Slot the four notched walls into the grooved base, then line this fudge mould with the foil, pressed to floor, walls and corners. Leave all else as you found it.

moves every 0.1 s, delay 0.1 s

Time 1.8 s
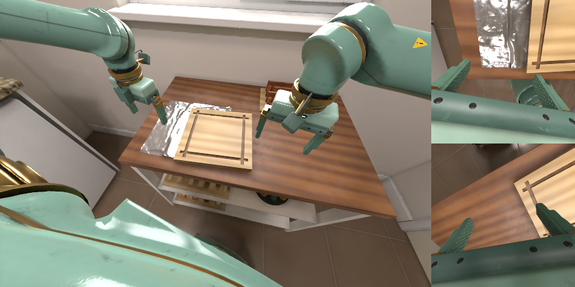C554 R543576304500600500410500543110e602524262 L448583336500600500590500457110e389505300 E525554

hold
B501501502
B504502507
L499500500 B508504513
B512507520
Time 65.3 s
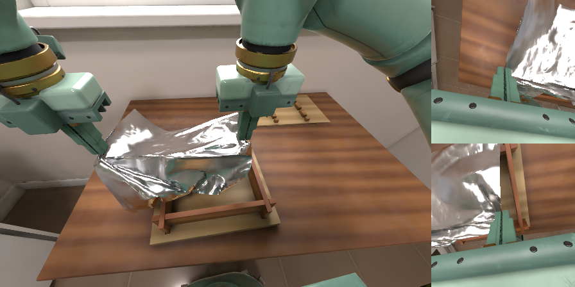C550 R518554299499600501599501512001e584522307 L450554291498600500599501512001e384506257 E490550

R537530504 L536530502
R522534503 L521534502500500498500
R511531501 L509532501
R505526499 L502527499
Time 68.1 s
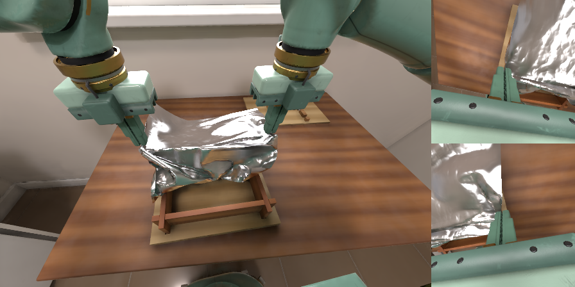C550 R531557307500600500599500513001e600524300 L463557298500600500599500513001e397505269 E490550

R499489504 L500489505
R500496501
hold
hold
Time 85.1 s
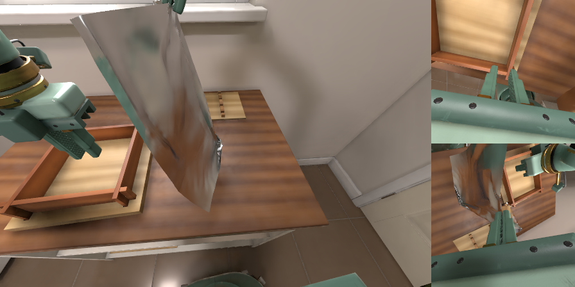C550 R488507309453588495412453496001e574496299 L440557291500600500599500513020e379511253 E490550

hold
hold
R488502498
R477505498
R471506498
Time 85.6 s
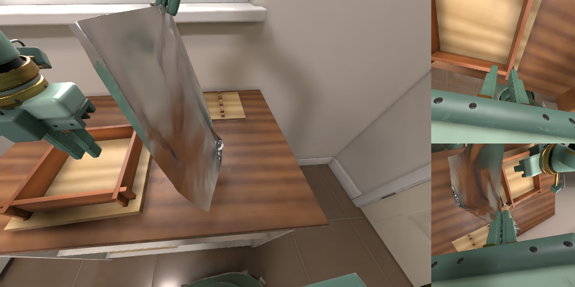C550 R484508309454588495412453496001e572496300 L440557291499600500599500513020e379511253 E490550

R473506498
R476507498
R478510498
R484513499
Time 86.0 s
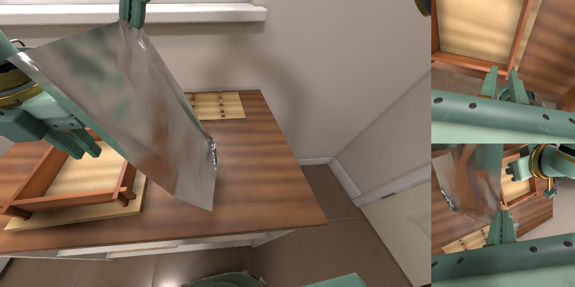C550 R473511309454588495412454496001e562496301 L440557291500600500599500513020e379511253 E490550

R491514499500499501500
R495515498
R496516499
R497516499
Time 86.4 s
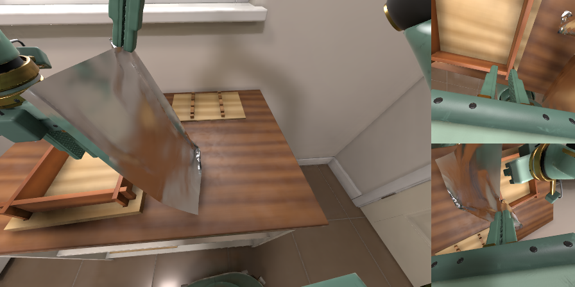C550 R469518308453588494412453496001e559500303 L440557291500600500599500513020e379511253 E490550

R500515499
R509509500
R517503501
R521500502
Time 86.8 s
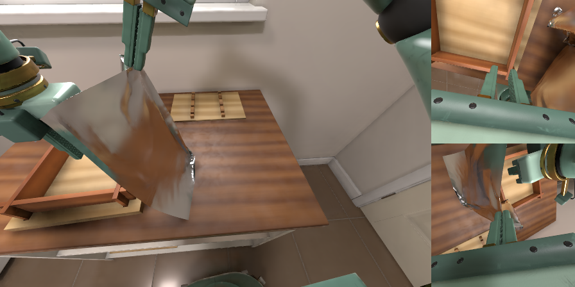C550 R471523309453588494412453496001e562504304 L440557291500600500599500513020e379511253 E490550

R522499503
R522499503
R522500502
R524502502
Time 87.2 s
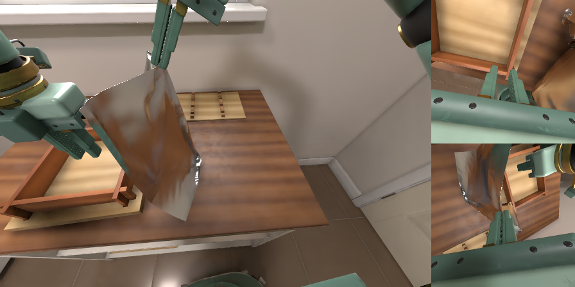C550 R480523310453588494412453496001e570505304 L440557291500600500599500513020e379511253 E490550

R525504502
R526506503
R527507503
R526507502
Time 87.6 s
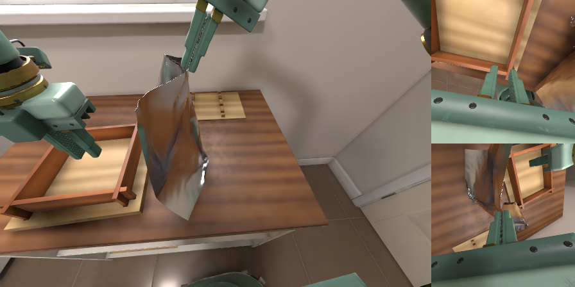C550 R490525311453588494412453496001e580507304 L440557291500600500599500513020e379511253 E490550

R525506501
R526507502
R526508503
R526511504
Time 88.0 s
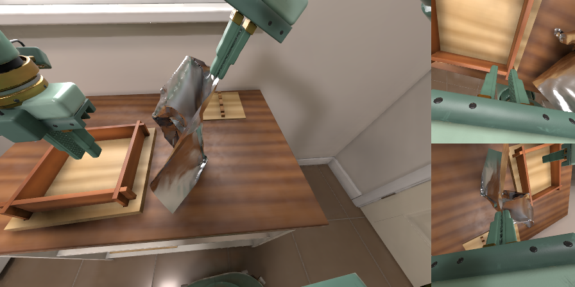C550 R503529312453588494412452496001e591511301 L440557291500600500599500513020e379511253 E490550

R525514503
R524515502
R523515502
R522516502
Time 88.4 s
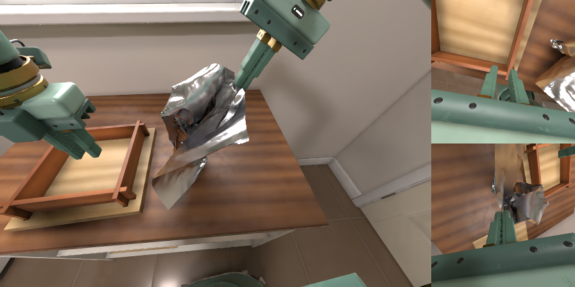C550 R513535314453588494412452496001e601516298 L440557291500600500599500513020e379511253 E490550

R520515502
R512509501
R504503500
hold
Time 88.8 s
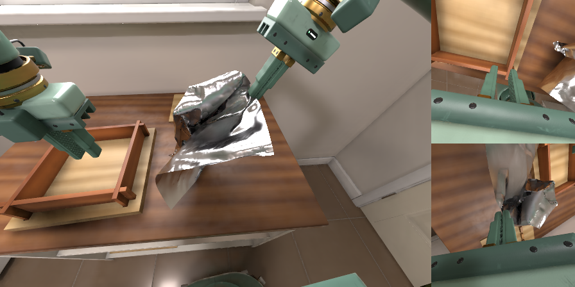C550 R520540315453588494412453496001e608521294 L440557291500600500599500513020e379511253 E490550

hold
hold
hold
hold
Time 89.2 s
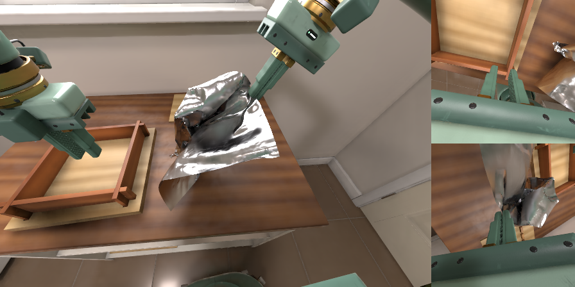C550 R520540315453588494412453496001e608521294 L440557291500600500599500513020e379511253 E490550

hold
R508506500
R516512501
R520514501
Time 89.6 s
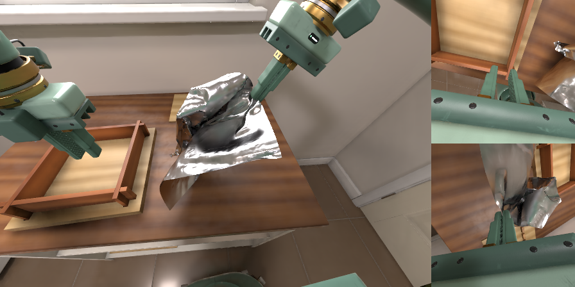C550 R522542315453588494412453496001e609521294 L440557291500600500599500513020e379511253 E490550

R521515501
R521515500
R521515500
R519516501
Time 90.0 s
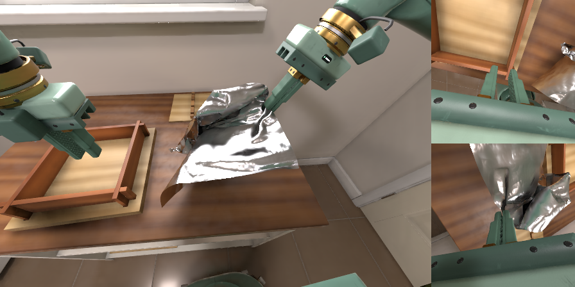C550 R531549315453588494412453496001e616526288 L440557291500600500599500513020e379511253 E490550

R517517501
R514518501
R512519500
R510519500
